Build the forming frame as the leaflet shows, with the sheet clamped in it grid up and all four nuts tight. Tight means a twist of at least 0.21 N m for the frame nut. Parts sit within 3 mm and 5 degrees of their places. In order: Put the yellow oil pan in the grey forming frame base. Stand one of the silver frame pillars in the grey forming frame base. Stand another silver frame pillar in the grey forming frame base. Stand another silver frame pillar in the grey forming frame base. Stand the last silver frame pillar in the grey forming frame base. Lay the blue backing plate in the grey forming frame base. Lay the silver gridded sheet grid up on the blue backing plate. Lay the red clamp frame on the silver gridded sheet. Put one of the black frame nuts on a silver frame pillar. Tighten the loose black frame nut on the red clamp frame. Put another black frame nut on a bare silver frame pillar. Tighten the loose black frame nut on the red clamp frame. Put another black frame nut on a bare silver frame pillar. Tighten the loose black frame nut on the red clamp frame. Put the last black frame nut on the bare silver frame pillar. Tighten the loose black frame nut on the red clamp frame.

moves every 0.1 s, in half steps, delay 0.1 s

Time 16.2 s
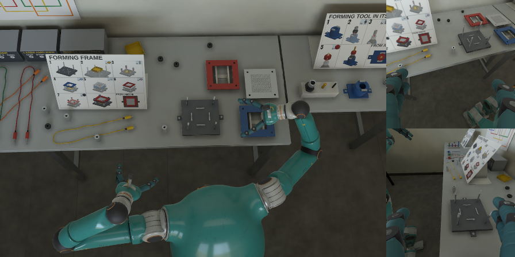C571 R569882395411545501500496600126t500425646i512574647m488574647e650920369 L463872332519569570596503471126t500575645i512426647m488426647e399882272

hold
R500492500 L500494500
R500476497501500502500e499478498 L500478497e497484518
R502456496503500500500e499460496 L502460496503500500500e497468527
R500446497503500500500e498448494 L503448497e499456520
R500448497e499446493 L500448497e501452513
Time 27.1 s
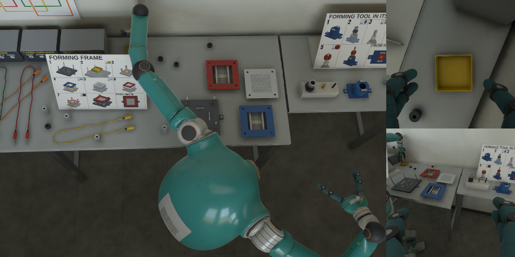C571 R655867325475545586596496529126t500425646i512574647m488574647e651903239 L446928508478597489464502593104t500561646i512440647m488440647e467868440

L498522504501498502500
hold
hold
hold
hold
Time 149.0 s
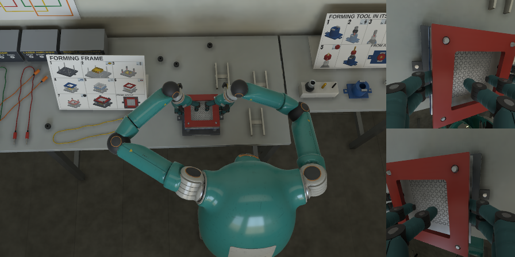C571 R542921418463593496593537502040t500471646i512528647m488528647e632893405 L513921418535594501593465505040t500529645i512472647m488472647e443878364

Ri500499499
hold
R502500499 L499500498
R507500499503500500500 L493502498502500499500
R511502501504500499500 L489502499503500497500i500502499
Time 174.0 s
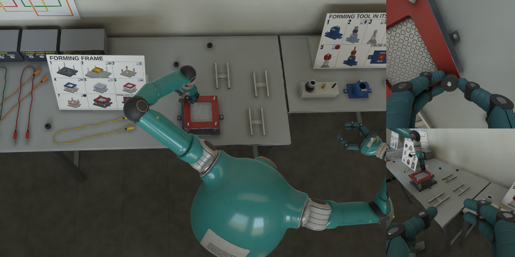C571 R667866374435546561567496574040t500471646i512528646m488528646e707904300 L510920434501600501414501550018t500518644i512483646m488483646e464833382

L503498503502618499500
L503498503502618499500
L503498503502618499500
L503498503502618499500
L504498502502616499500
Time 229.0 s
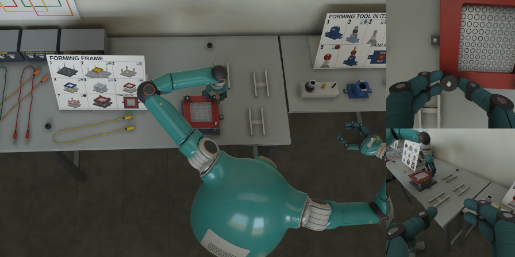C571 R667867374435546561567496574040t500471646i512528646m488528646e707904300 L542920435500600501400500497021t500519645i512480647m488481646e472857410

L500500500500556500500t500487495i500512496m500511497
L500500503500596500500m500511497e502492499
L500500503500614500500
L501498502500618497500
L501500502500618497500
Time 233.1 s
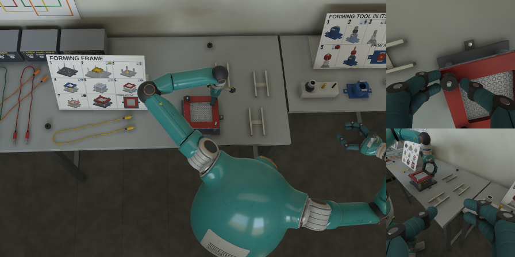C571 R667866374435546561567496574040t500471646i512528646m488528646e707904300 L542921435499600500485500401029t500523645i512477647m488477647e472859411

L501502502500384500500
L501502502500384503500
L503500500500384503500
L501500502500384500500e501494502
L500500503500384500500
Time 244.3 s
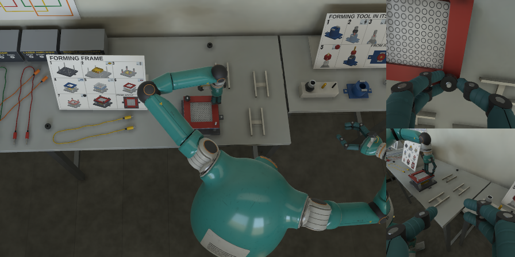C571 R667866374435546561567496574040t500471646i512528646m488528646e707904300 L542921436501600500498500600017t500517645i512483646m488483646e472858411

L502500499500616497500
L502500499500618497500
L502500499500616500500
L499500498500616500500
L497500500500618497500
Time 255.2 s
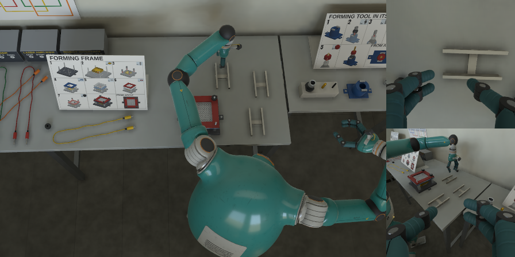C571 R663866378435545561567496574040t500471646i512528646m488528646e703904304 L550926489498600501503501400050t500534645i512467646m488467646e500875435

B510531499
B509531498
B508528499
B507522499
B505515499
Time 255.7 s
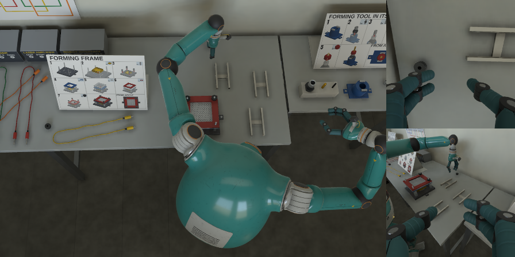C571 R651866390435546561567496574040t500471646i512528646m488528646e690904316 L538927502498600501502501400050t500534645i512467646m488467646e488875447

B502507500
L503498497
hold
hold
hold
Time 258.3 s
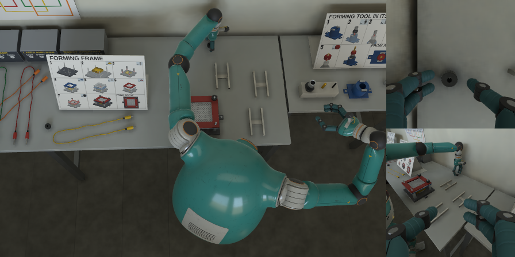C571 R648867393435546561567496574040t500471646i512528646m488528646e687904319 L539939517499600501511501401050t500534645i512467646m488467646e502880453

L500514500
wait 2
L500500500
hold
Lt500495500i500505500m500505500
hold
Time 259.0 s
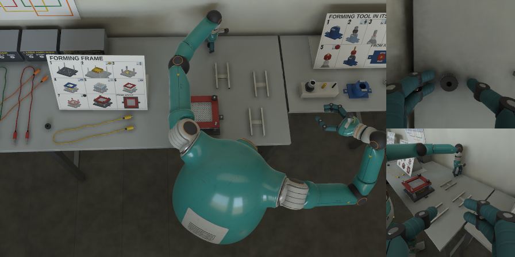C571 R648866393435546561567496574040t500471646i512528646m488528646e687904319 L539942517499600501511501401050t500534645i512467646m488467646e502881453

Lt500495500i500505500
Lt500495500i500505500m500505500
Lt500495500i500505500m500505500
Lt500495500i500505500m500505500
Lt500495500i500505500m500505500
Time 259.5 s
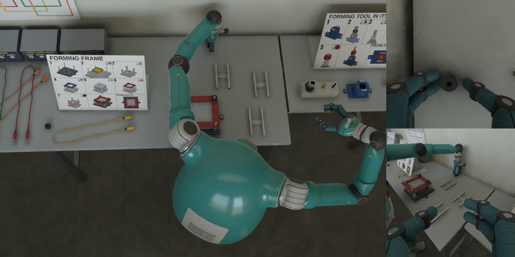C571 R648866393435546561567496574040t500471646i512528646m488528646e687904319 L539942517499600501511501401034t500526645i512475646m488475646e502881453

Lt500495500i500505500m500505500
Lt500495500i500505500m500505500
Lt500495500i500505500m500505500
Lt500495500i500505500m500505500
Lt500501500i500501500m500505500
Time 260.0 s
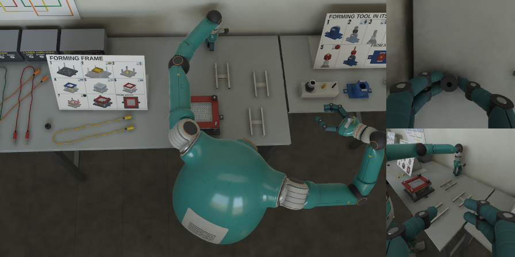C571 R648866393435546561567496574040t500471646i512528646m488528646e687904319 L539942517499600501511501401021t500520646i512481647m488481647e502881453

Lt500493497i500505498m500505498
Lt500485494i500511496m500510496
Lt500481492i500513495m500512495
hold
L500502500t500483493i500513495m500514495
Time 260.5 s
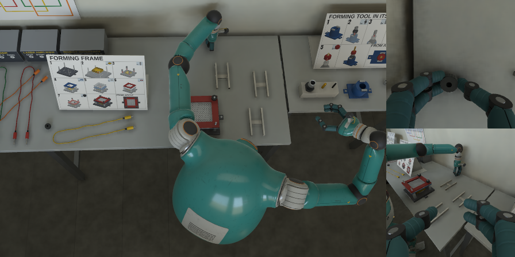C571 R648866393435546561567496574040t500471646i512528646m488528646e687904319 L539942517499600501511501401017t500517645i512483646m488483646e502881453

Lt500483493
Lm500515494
Lt500482492i500513495
Lm500516494
Lt500481492i500514495
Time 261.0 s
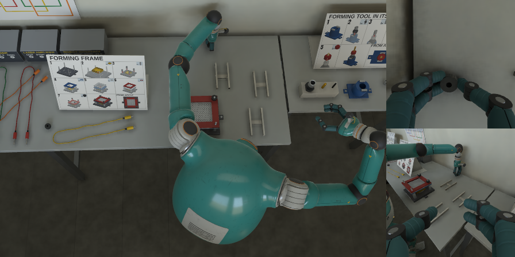C571 R648866393435546561567496574040t500471646i512528646m488528646e687904319 L539942517499600501511501401017t500517645i512484646m488483646e502882453

hold
L500490500i500515495
L500470500
L507454486502488499500
L520452465500468500500
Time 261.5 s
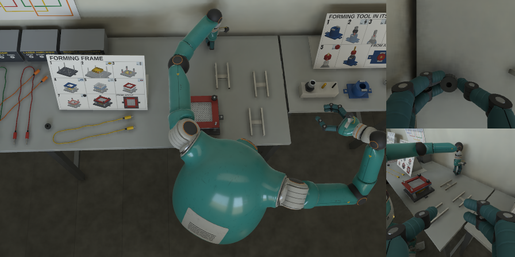C571 R648867393435546561567496574040t500471646i512528646m488528646e687904319 L539938517499600501512501401017t500517645i512483646m488483646e502880453

L531460444498446501500
L542470429499432498500
L545478421499424498500
L547478420497422500500
L547478420498422501500
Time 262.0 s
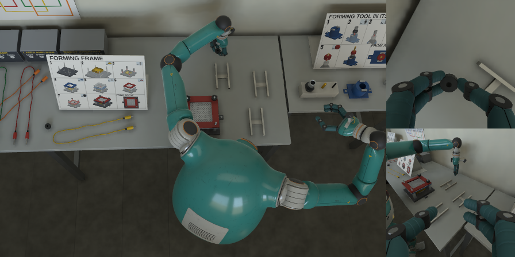C571 R648866393435546561567496574040t500471646i512528646m488528646e687904319 L550929500500600502564501423017t500517645i512483646m488483646e493878452

L547480420498422501500
L547480420499422498500
L548480421499420498500
L547480422497420500500
L548480421497422500500e525490505
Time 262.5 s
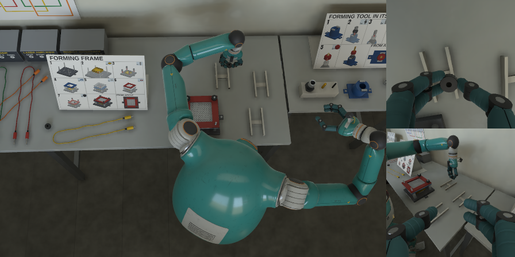C571 R648866393435546561567496574040t500471646i512528646m488528646e687904319 L563923478500600501599500486017t500517645i512483646m488483646e494877452

L548480421500422500500e531484505
L547480420500422500500e535486504
L547480420497422500500e539474503
L548480421497422500500e545472503
L548480421498422501500
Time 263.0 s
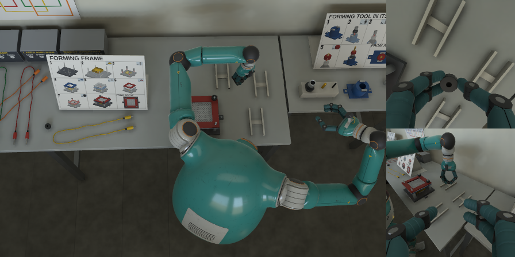C571 R648866393435546561567496574040t500471646i512528646m488528646e687904319 L577918456500600501583499556017t500517645i512483646m488483646e503873453

L547482420498422501500e555480500
L548478421500420500500e556464497
L548480421499420498500e559468494
L548480421499422498500
L548478421500422500500
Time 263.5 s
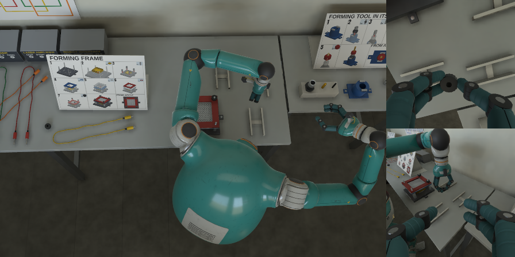C571 R648867393435546561567497574040t500471646i512528646m488528646e687904319 L591913434500600501523499597017t500517645i512483646m488483646e518866453

L548480421500422500500
L548482421497422500500
L545482424499426498500
L542482429500430500500
L532486443499442498500
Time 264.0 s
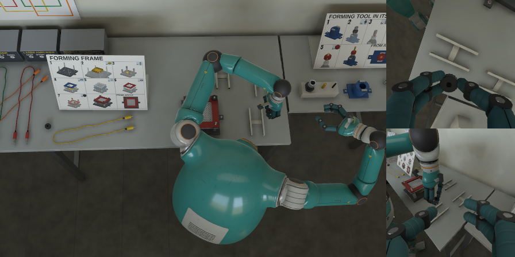C571 R648866393435546561567496574040t500471646i512528646m488528646e688904319 L604907413501600501454499589017t500517645i512483646m488483646e538860447

L523490462499462498500
L513494481500480500500e516482488
L505498493500492500500e503486495
hold
hold
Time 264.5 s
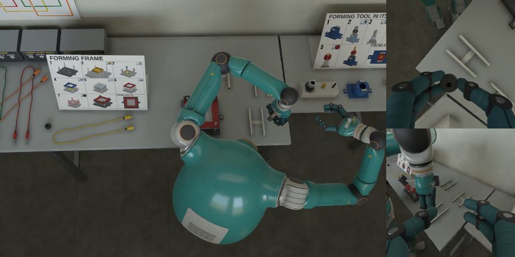C571 R648866393435546561567496574040t500471646i512528646m488528646e687904319 L609905405501600501432500574017t500517645i512483646m488483646e546855443

hold
hold
B500500501
B497501508
B493504520
B488507535
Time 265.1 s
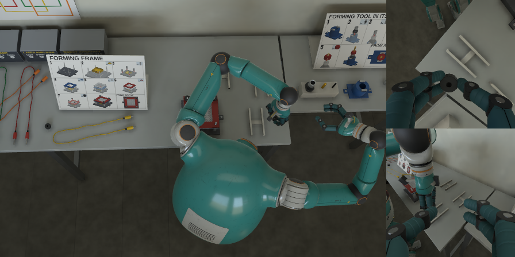C571 R648867394435546561567497574040t500471646i512528646m488528646e687904320 L608905406501600501432500573017t500517645i512483646m488483646e544855443

B483509548
B479511558
Li500516493m500516493 B477512566
B476513571
B475513573
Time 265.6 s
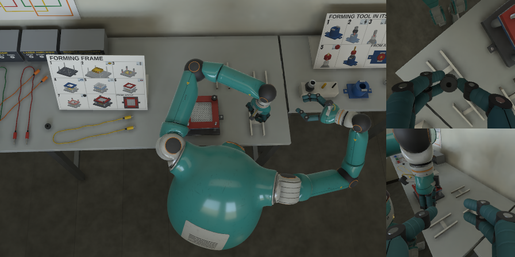C571 R625866404425546547552497586040t500471646i512528646m488528646e678904339 L584905408501600501419500559017t500517645i512483646m488483646e514855433

B475512570
B477512565
B480511558
B484508548
B488506535
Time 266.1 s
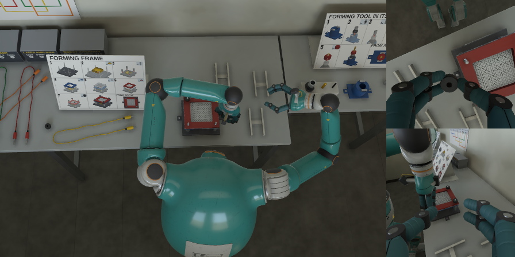C571 R592866411415546526528496596040t500471646i512528646m488528646e660904362 L552905405501600501407500537017t500517645i512484646m488483646e478855410

B493504521
hold
hold
hold
hold
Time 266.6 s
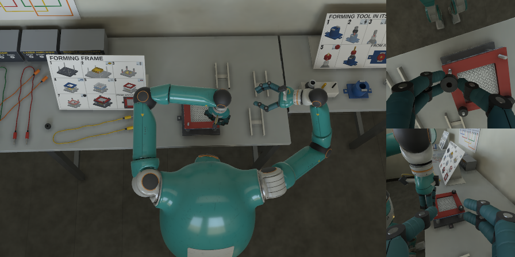C571 R583866412413546520521496598040t500471646i512528646m488528646e655904367 L543905402501600501405500530017t500517645i512484646m488483646e469855403

hold
hold
hold
L501520504
L501540510
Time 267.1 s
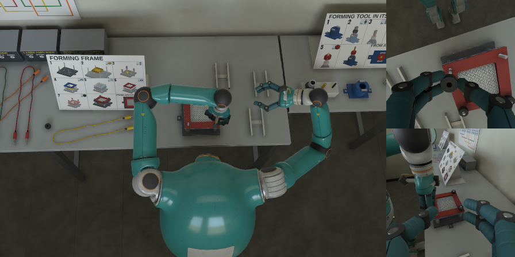C571 R584866412413546521521496598040t500471646i512528646m488528646e655904367 L543905402500600501405500530017t500517645i512484646m488483646e470855403

L501540510
L501530507
L501516504
hold
L500500500
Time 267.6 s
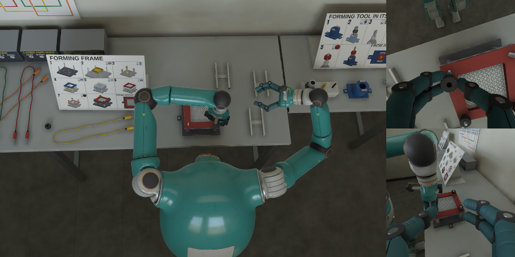C571 R583867412413546520521496598040t500471646i512528646m488528646e655904367 L543914404500600501405500530017t500517645i512484646m488483646e469860404

hold
hold
L499506498504500499500
L498510494509498498500
L499512496
L500514497
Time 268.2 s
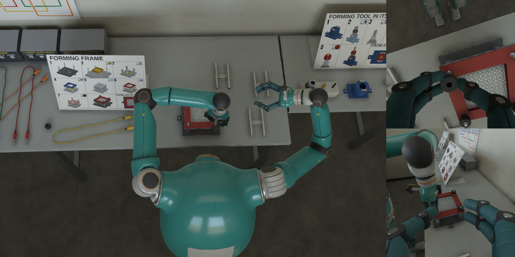C571 R584867412413546521521496598040t500471646i512528646m488528646e655904367 L543915404501600504404500530017t500517645i512484646m488483646e469860404

L500514500
L500510500
hold
hold
hold
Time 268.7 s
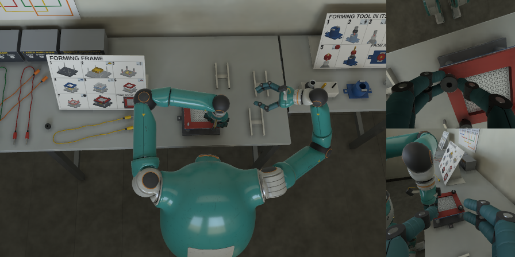C571 R584867412413546521521496598040t500471646i512528646m488528646e655904367 L543918404501600505404500529017t500517645i512484646m488483646e469862404

L500510500
L500518500502500499500
L499516498
L499508498500502500500
L499504498500506500500
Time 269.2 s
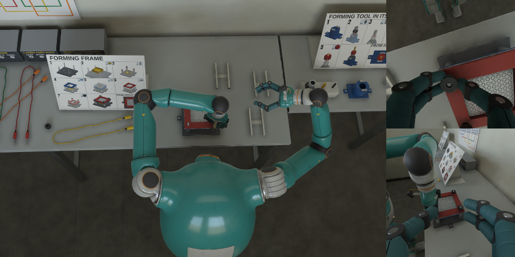C571 R584867412413546520521496598040t500471646i512528646m488528646e655904367 L543920404502600506404500529017t500517645i512484646m488483646e468863404

L499502498500514500500
L499502498500530500500i500514495m500516494
L497502500498550501500
L497500500500580500500
L497500500500606500500
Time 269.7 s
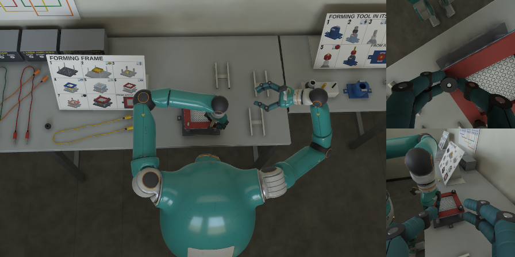C571 R584867412413546521521496598040t500471646i512528646m488528646e655904367 L543920404503600505418500557017t500517645i512484646m488483646e468864404

L498500501499616498500
L498500501499616498500
L498500501500616500500
L498500501500616500500
L498500501499618498500
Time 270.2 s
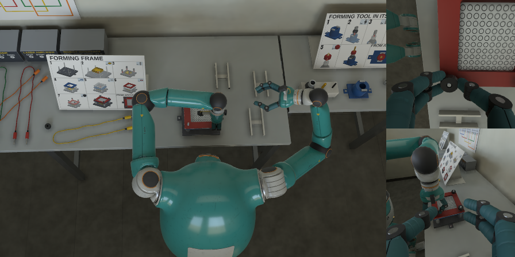C571 R584867412413546521521496598040t500471646i512528646m488528646e655904367 L544921405505600499510500599017t500517645i512484646m488483646e466867404

L498500501499618498500
L498500501502616499500
L500500503502616499500
L500500503499618498500
L500500503499618498500
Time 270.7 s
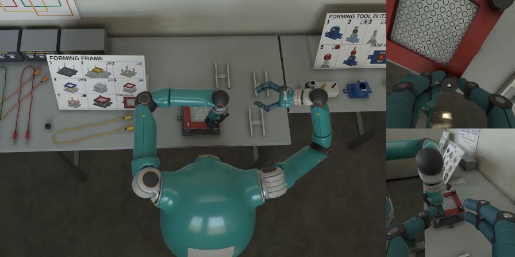C571 R584866412413546521521496598040t500471646i512528646m488528646e655904367 L544921405502600494593500537017t500517645i512484646m488483646e469869404

L501500502500618500500
L500500500502616499500
L500500500500616497500
L500500500499616498500
L500500500500616500500
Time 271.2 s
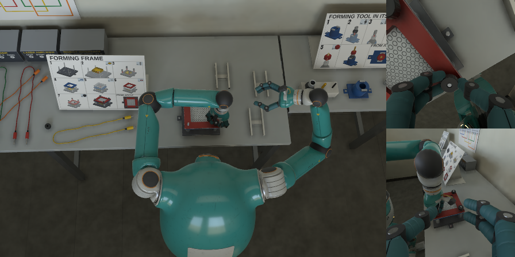C571 R583866412413546521521496598040t500471646i512528646m488528646e655904367 L544921404496600495575500434017t500518645i512484646m488483646e473870404

L500500500502616499500
L500500500499616498500
L500500500499616498500
L499500498499614498500
L499500498499616498500
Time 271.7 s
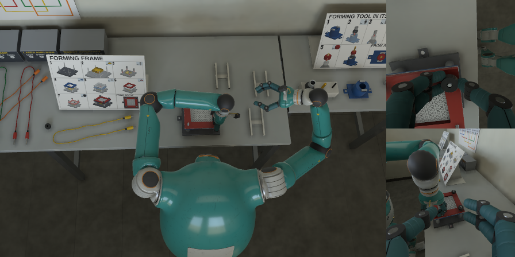C571 R583866412413546521521496598040t500471646i512528646m488528646e655904367 L544921404494600501475500403017t500518645i512484646m488483646e474870404

L497500500502616499500e490492501
L497500500502616499500
L497500500500616500500
L497500500497608500500
L497500500498568501500
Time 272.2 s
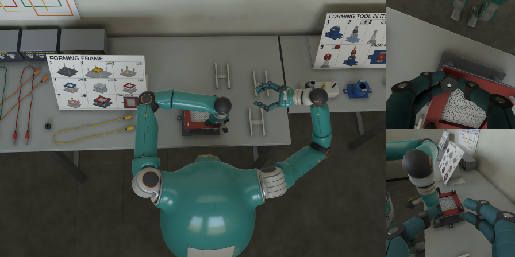C571 R584866412413546521521496598040t500471646i512528646m488528646e655904367 L544921404498600506403500477017t500518645i512484646m488483646e471869405

L499500498500524500500
hold
hold
L500500500498494501500t500490496i500507498m500508497
L500498500497490500500t500501500i500501500m500501500
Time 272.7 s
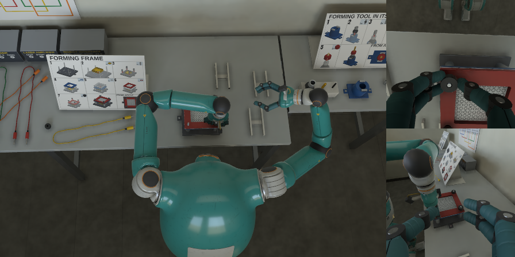C571 R584866412413546521521496598040t500471646i512528646m488528646e655904367 L543921404500600506400500496017t500517645i512484646m488483646e470870404

L500498500497480500500t500502500i500499500m500499500
L498500501497462500500t500502500i500497500m500498500
L498500501497430500500t500503500i500496500m500497500
L500500500497398500500t500504500i500495500m500496500
L500500500497386500500t500504500i500495500m500495500
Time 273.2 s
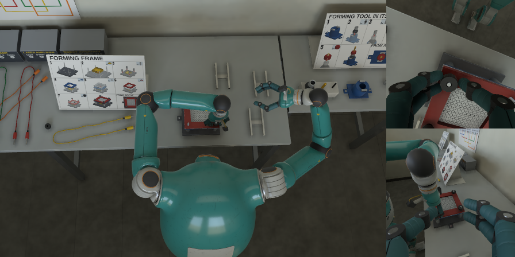C571 R584866412413546521521496598040t500471646i512528646m488528646e655904367 L543921404499600502411500455025t500521645i512480646m488479647e470870404

L500500500499384498500i500497500m500497500
L502500499499382498500
L502500499500384500500
L503500500501384502500
L503500500501384502500
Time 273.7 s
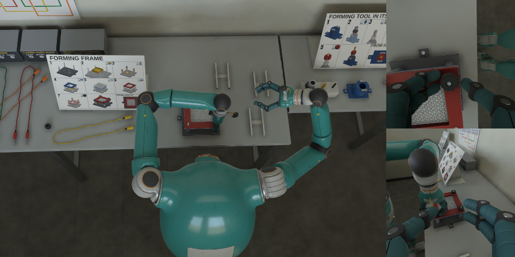C571 R583866412413546521521496598040t500471646i512528646m488528646e655904367 L544921404499600500499500400032t500525645i512476646m488476647e471870404

L503500500500382500500
L501500502500382500500
L503500503500382500500
L503500503501382502500
L500500503500384503500
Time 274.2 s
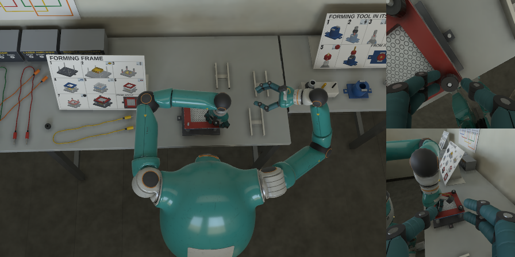C571 R583866412413546521521496598040t500471646i512528646m488528646e655904367 L544921404499600499589500455032t500525645i512476646m488476647e471869404

L498500501498384501500
L498500501500382500500
L498500501501382502500
L500500503501384502500
L498500501501384502500
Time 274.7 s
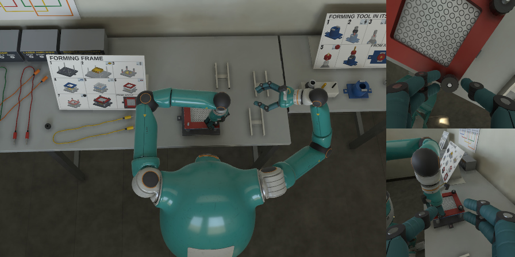C571 R583866412413546521521496598040t500471646i512528646m488528646e655904367 L544921405500600499581500559032t500525645i512476646m488476647e470868404

L498500501498382501500
L497500500498382501500
L497500500501382502500
L497500500501384502500
L499500498500384500500
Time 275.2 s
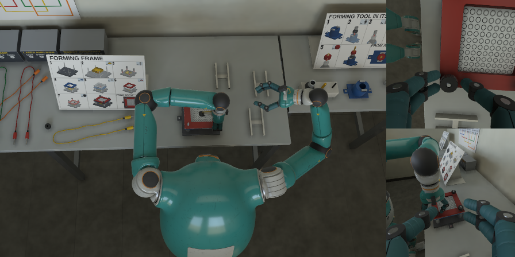C571 R583866412413546521521496598040t500471646i512528646m488528646e655904367 L544921405501600500483500599032t500525645i512476646m488476647e469866404

L499500498500382500500
L499500498500382503500
L499500498500392503500
L499500498500432500500
hold
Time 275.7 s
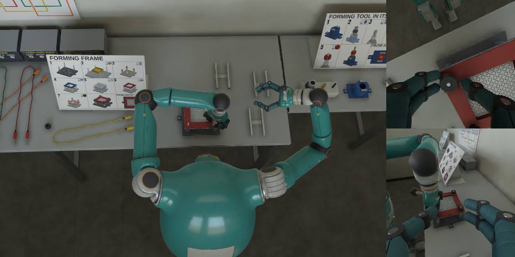C571 R584866412413546521521496598040t500471646i512528646m488528646e655904367 L543921404500600501407500536032t500525645i512476646m488476647e469864404

hold
L501500502500500500500
hold
L500500500t500496500i500504500m500504500
L500500500500502500500t500489500i500511500m500511500
